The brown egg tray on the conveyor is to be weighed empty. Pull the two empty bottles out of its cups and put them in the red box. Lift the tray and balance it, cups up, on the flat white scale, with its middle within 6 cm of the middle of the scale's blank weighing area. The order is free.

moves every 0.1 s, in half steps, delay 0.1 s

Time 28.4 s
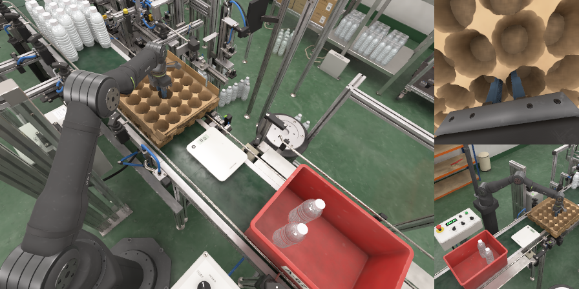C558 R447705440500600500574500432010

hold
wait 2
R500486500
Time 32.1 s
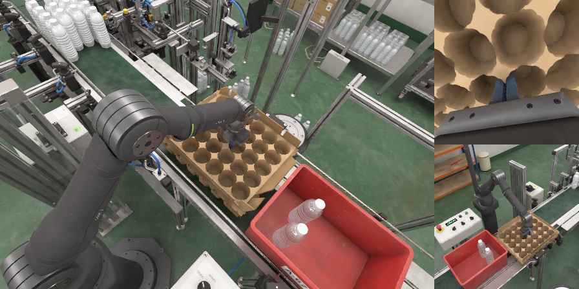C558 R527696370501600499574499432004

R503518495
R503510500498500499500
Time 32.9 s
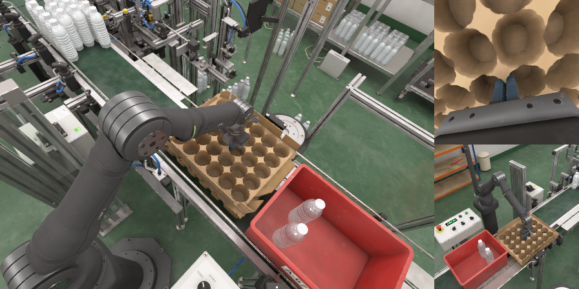C558 R528700370501600498573498432004

hold
hold
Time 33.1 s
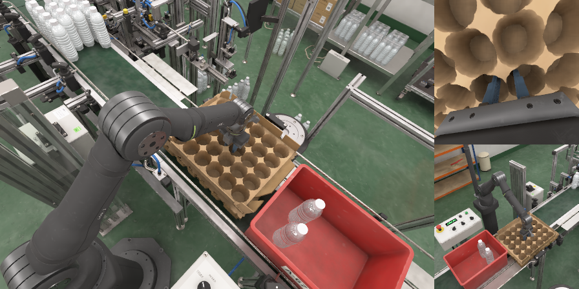C558 R528700370501600498573498432039

hold
R498492499
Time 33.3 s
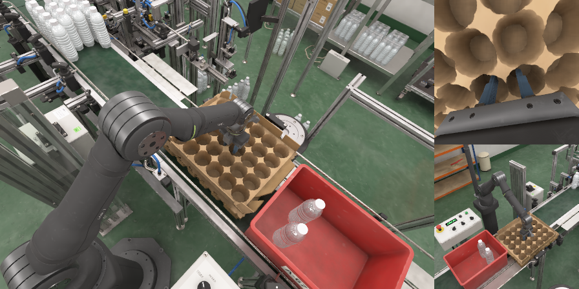C558 R528700370501600498573498432040

R498478499
R500454500
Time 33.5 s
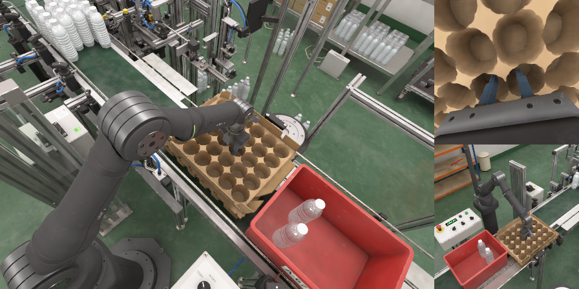C558 R527699370501600498573498432040

R502430501
R500410500500500500540
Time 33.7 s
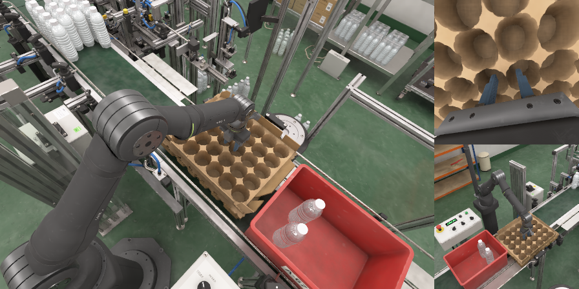C558 R527693370501600498573498432040

R500402500500500500540
R500400500500500500540
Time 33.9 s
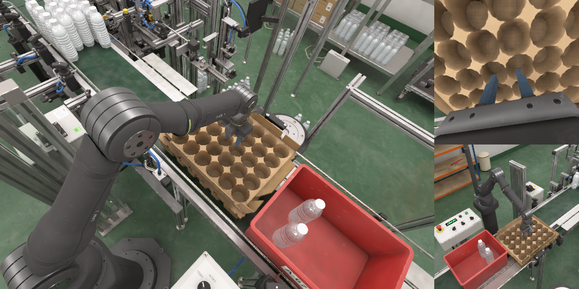C558 R527683370501600498573498432040

R500406500500500500540
R500428500500500500540
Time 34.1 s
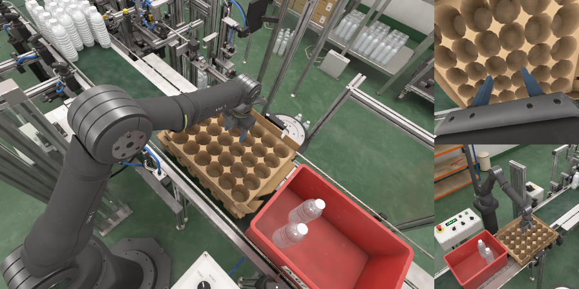C558 R527672370501600498573498432072

R500448500499500502530
R500470500
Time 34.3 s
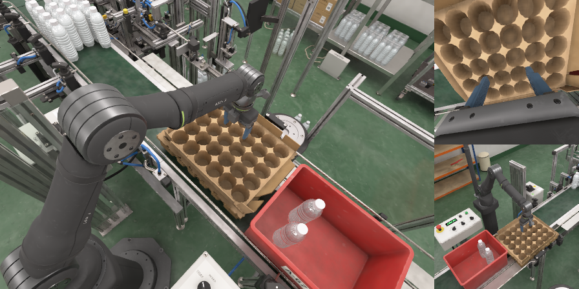C558 R527665370501600499573498432084

hold
R500498500
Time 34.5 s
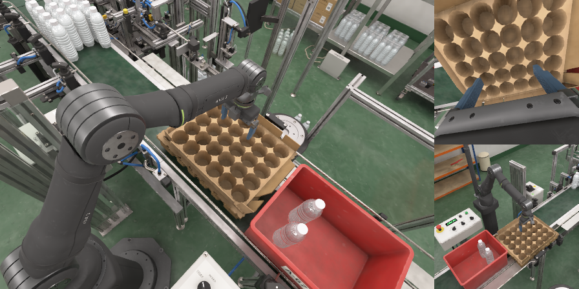C558 R527662370500600498573498432110

hold
hold
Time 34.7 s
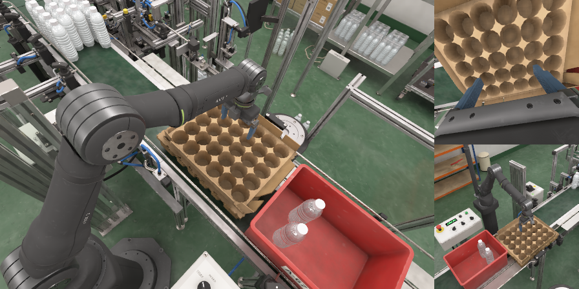C558 R527662370500600498573498432110

hold
hold
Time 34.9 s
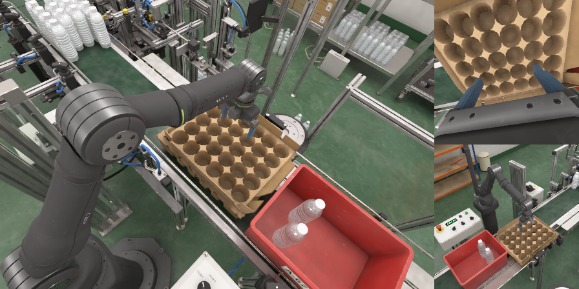C558 R527662370500600498573498432110

hold
hold
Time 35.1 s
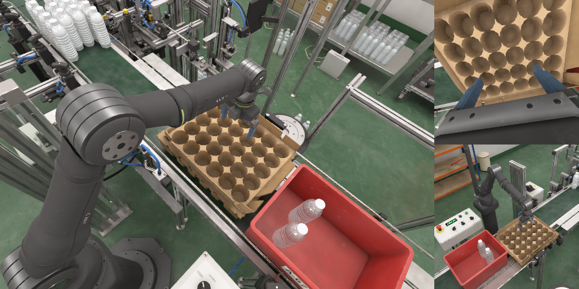C558 R527662370500600498573498432110

hold
hold
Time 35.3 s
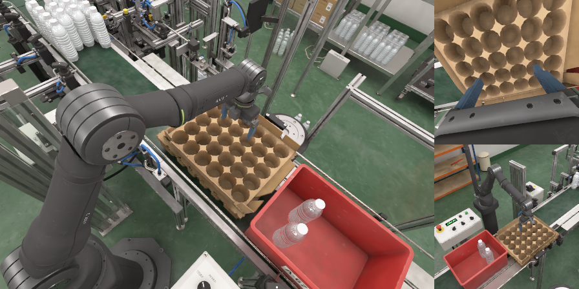C558 R527662370500600498573498432110

done
